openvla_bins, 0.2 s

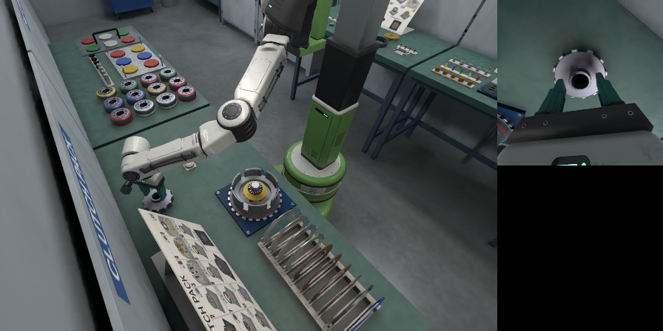R -347 105 969, -1 66 75, -96 -21 17, 58. Base. Camera 1721, 1 -66 -75

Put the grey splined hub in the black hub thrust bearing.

129 130 131 128 128 128 157 128 128 128
